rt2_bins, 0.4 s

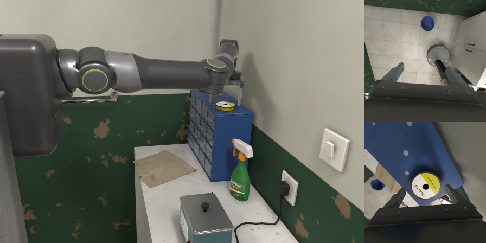R 395 -725 1233, -1 0 -100, -50 -86 0, 105. L 311 318 1371, 0 0 -100, 0 -100 0, 110. Camera -749 -281 1576, 92 -22 -34, -22 -98 3

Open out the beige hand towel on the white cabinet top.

0 134 158 143 130 131 163 11 128 128 128 128 128 128 0
